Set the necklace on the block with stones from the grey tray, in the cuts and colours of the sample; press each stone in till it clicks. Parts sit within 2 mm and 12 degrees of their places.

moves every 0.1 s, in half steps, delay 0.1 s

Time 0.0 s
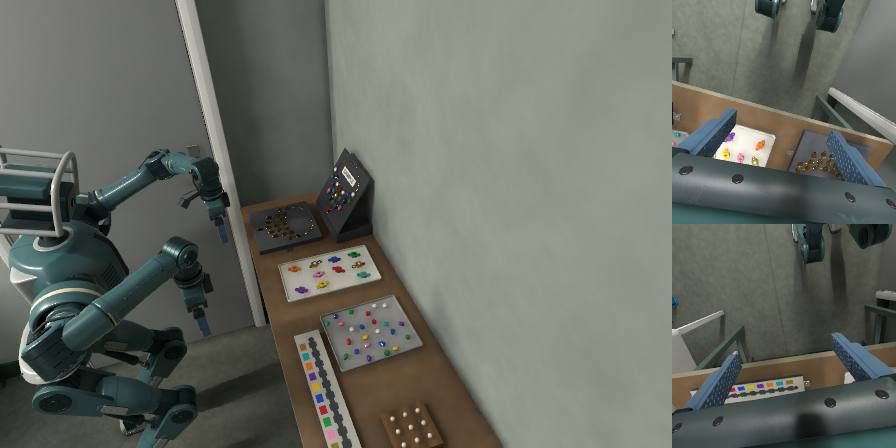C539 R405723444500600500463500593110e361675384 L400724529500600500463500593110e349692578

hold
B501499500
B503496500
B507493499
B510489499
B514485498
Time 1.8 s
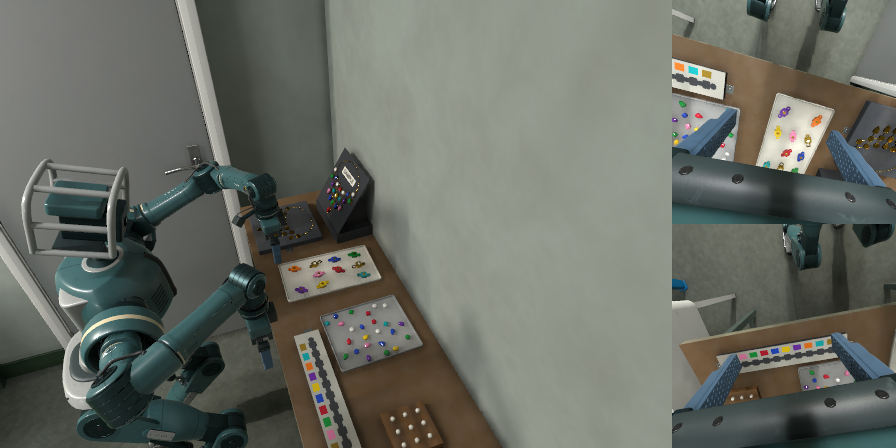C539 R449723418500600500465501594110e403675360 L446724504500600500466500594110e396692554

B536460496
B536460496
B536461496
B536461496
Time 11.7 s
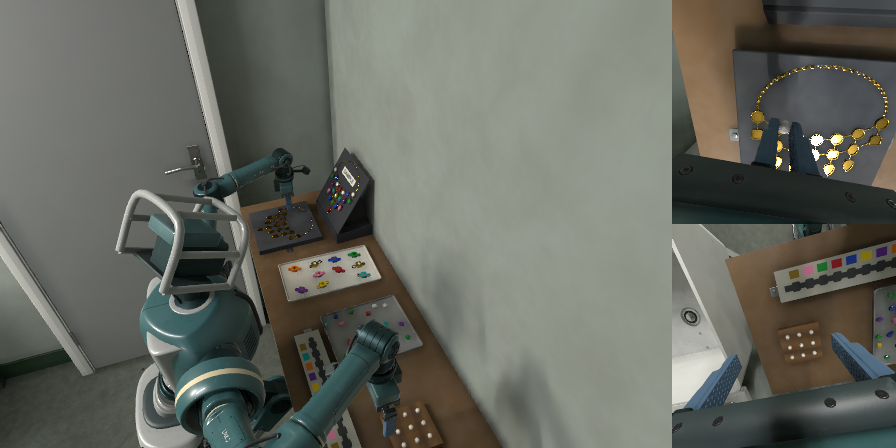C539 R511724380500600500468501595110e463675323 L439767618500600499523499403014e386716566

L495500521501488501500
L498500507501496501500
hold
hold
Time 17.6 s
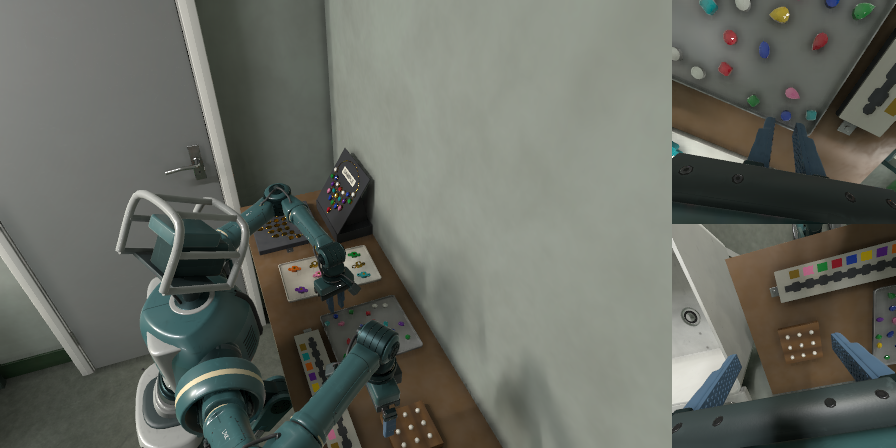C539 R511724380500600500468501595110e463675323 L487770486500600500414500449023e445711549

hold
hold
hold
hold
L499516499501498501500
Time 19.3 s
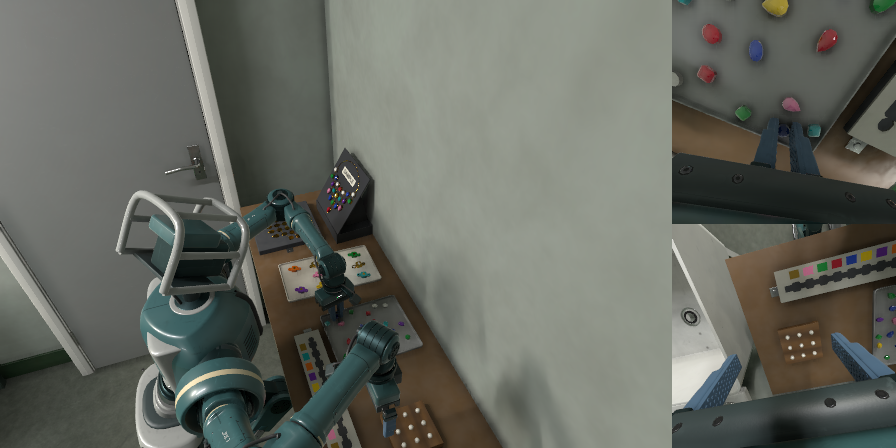C539 R511723380500600500468500595110e463675323 L487779485500600500415500447014e446715548

L500492500
L500478500
L498464507500498500500
L491458520499494501500
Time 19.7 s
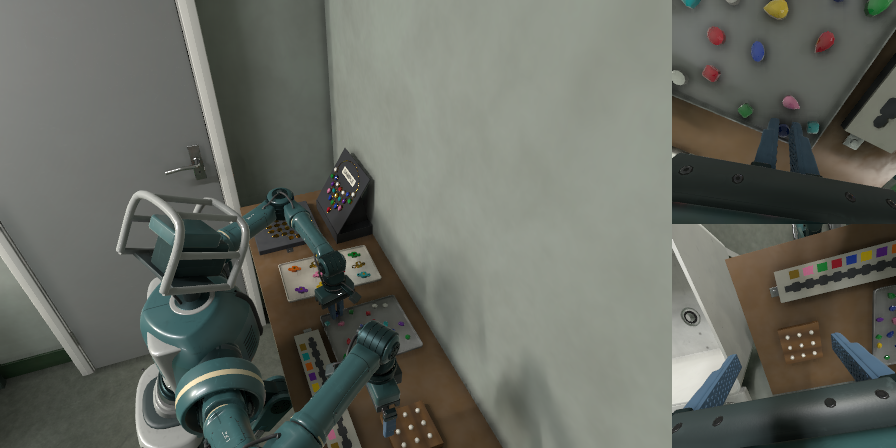C539 R511723380500600500468500595110e463675323 L487776485500600500415500447014e446714548

L483460543499486501500
L472468573500478500500
L463480592500472500500
L460488603500470500500
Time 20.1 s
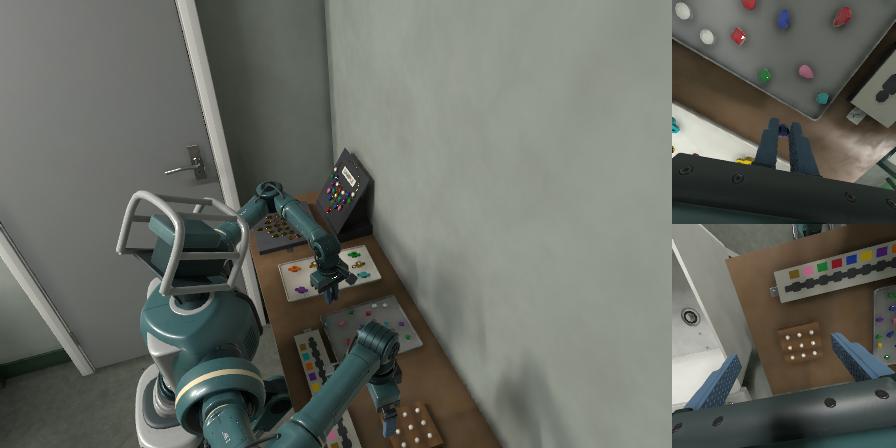C539 R511724380500600500468500595110e463675323 L482768499500600499424500435014e433711557

L458494608501470501500e397498545
L458498608501468501500
L458500608501468501500
L457500606501468501500
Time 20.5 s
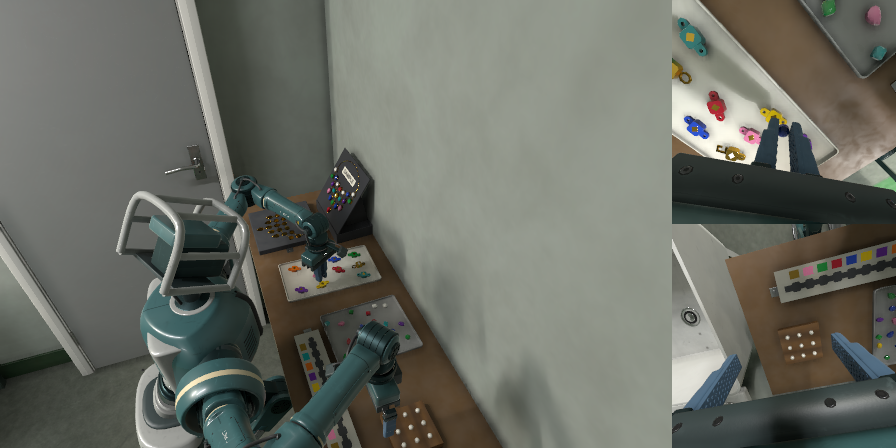C539 R511724380500600500468500595110e463675324 L474768519500600500438500421014e416712563

L457500609500468500500
L457500609500468500500
L458502608500468500500
L458500608501468501500
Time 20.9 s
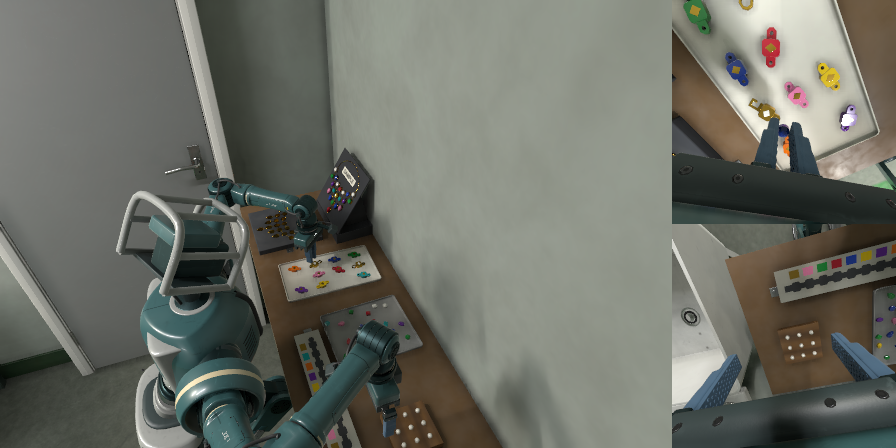C539 R511723380500600500468500595110e463675324 L465768541500600499458499409014e396715566

L457500606501468501500
L458500608500468500500
L458500608500468500500
L458500608501468501500
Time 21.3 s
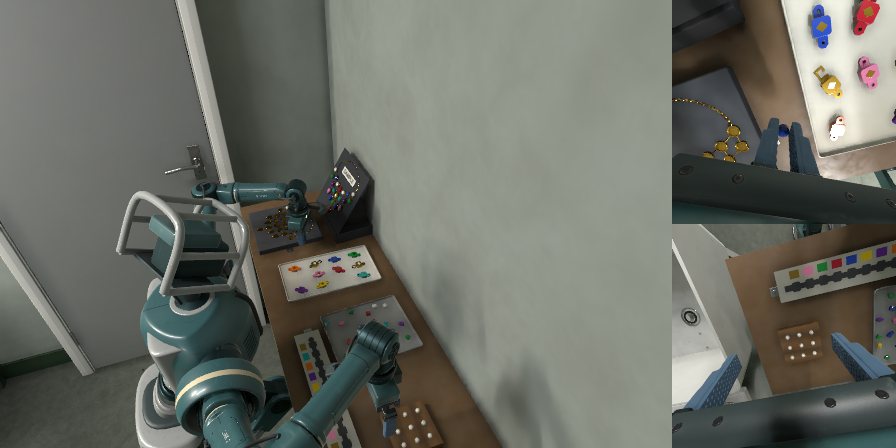C539 R511723380500600500468500595110e463675324 L456768564500600499480499402014e382717565

L458500608503468500500
L458500608501468499500
L458500608500468500500
L460502606500468500500
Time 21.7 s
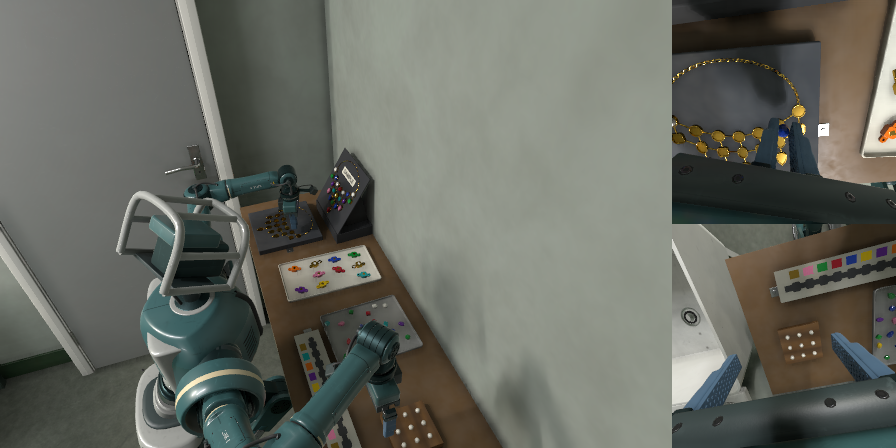C539 R511723380500600500468500595110e463675324 L447768586500600499504499400014e376718564

L460502603503470500500
L461502602503472500500
L470502582501476501500
L480502557500482500500
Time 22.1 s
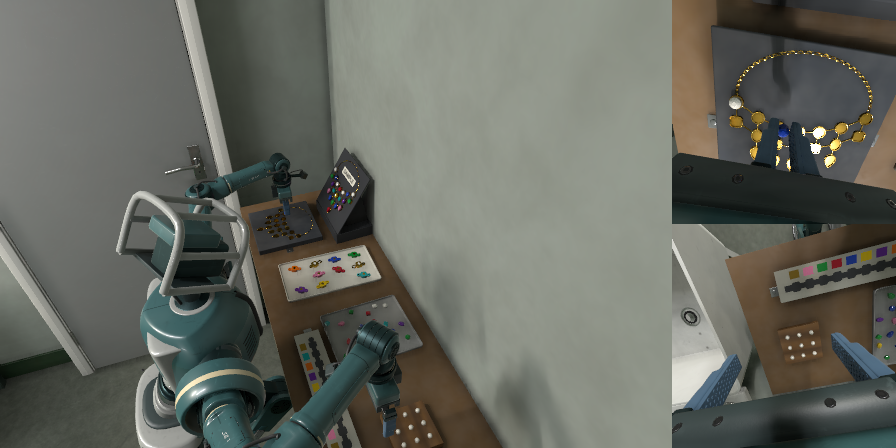C539 R511723380500600500468500595110e463675324 L439768608500600499525499403014e377718564

L489500532501490499500
hold
L500500503501500501500
hold
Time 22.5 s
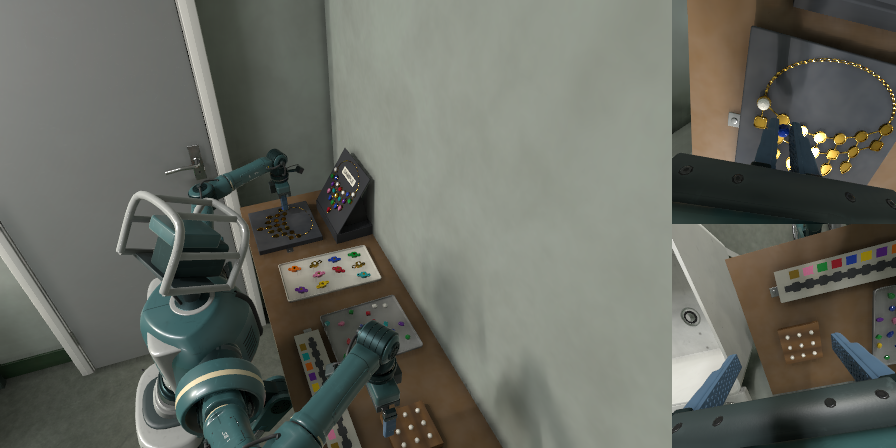C539 R511723380500600500468500595110e463675324 L437768614500600500531500405014e380718565

hold
L501512499
L501522499
L500526500
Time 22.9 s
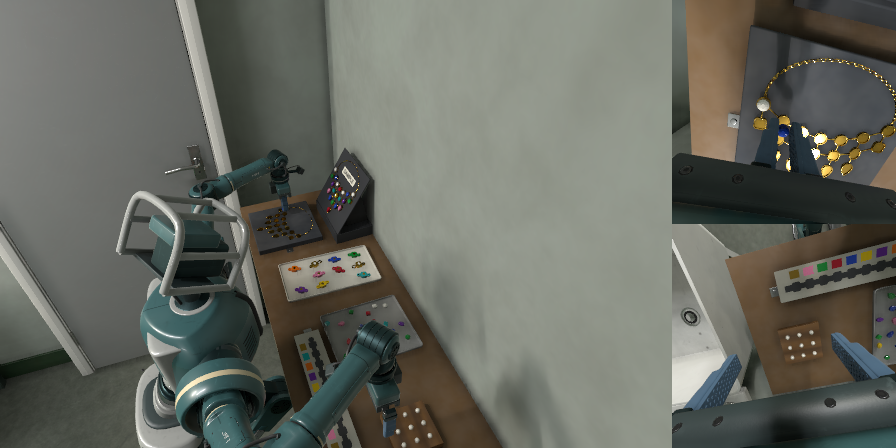C539 R511723380500600500468500595110e463675324 L437770614500600500531500405014e380718565

L500522500
L500516500
L500514500
L500512500
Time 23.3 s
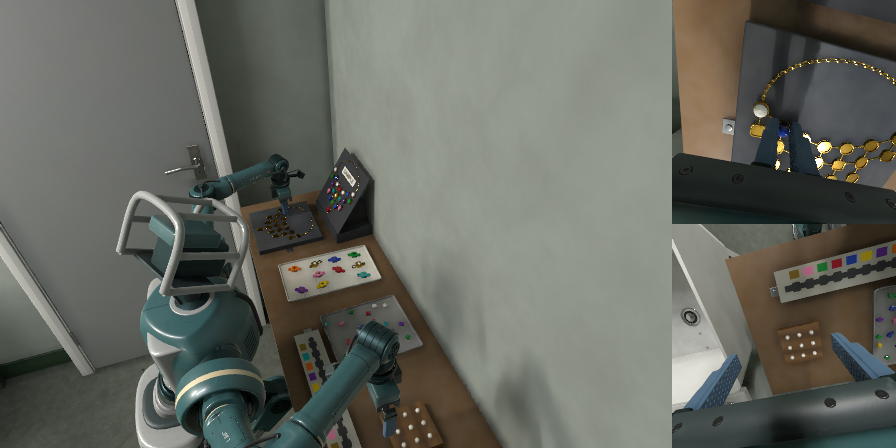C539 R511723380500600500468500595110e463675324 L437774614500600500531500405014e380718565

L500512500
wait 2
L500506500
L500500500
hold
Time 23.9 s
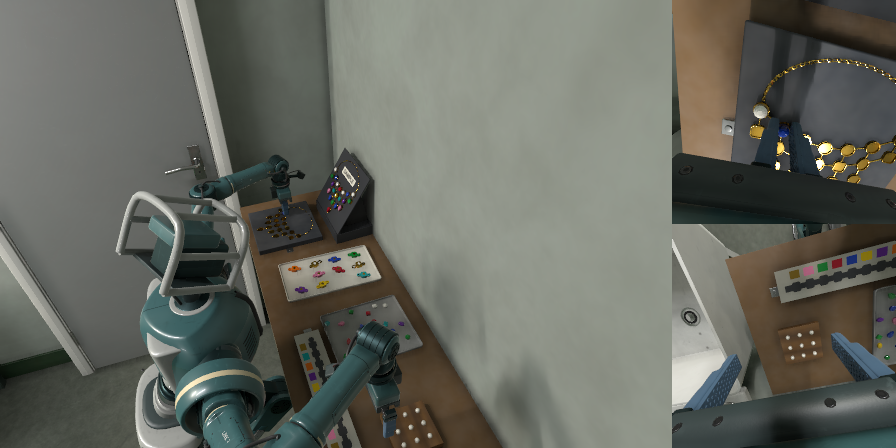C539 R511724380500600500468500595110e463675324 L437774614500600500531500405014e380718565

L501498499
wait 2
L501502499
L501504499500500500515
L500504500500500500505
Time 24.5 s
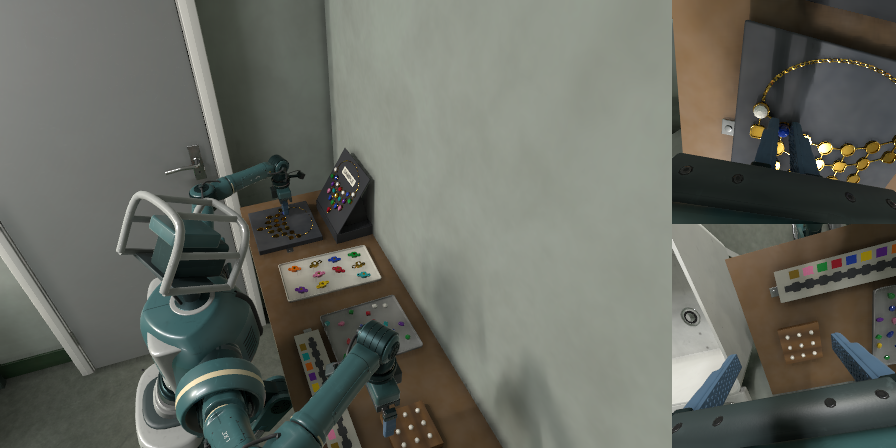C539 R511723380500600500468500595110e463675324 L437774614500600500531500405014e380718565

L500504500
hold
L500498500
L500484500
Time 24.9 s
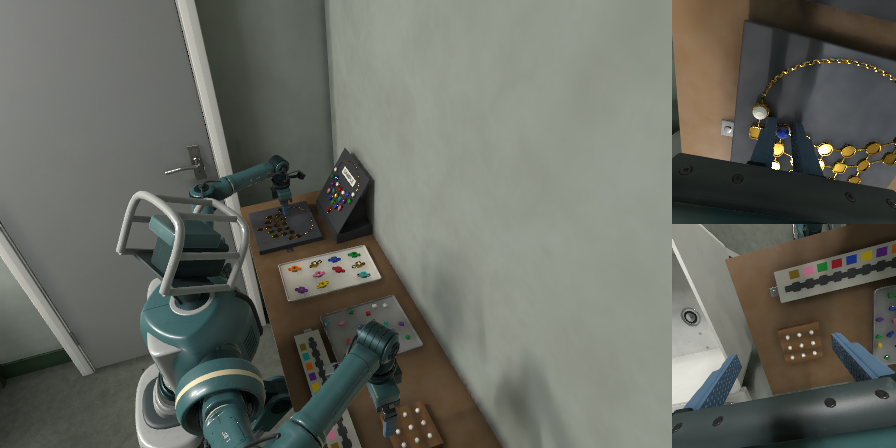C539 R511723380500600500468501595110e463675324 L437775614500600500531500405019e380718565

L500470497
L507470488500504500500
L518478475500508500504
L534486452500514500500
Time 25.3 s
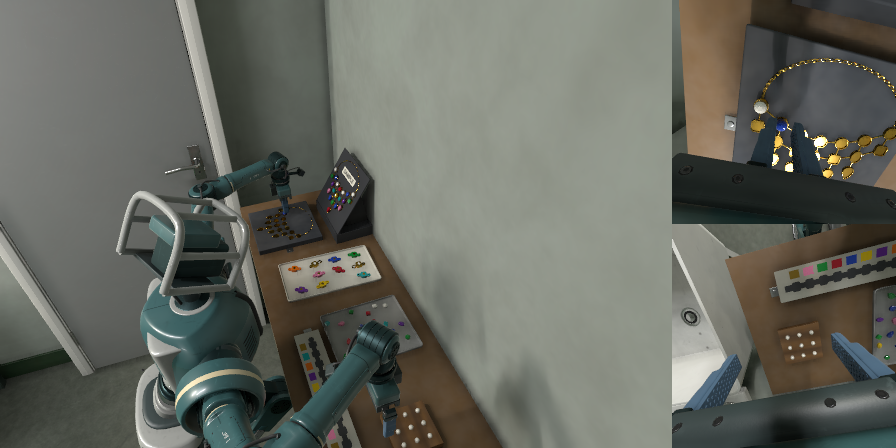C539 R511723380500600500468501595110e463675324 L438770612500600500529500404019e380718565

L548492431500520500500
L555494416500524500500
L561496410500526500500
L562498409499528501500
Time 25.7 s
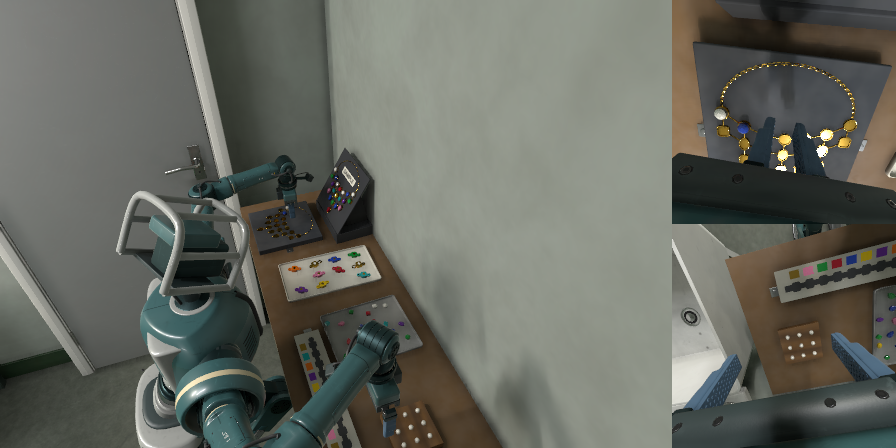C539 R511723380500600500468501595110e463675324 L448768597500600501515501401023e381718565

L562500409497528500500
L561500410499526499500
L564500407499528499500
Re500500500 L562500409500528500500e551494505
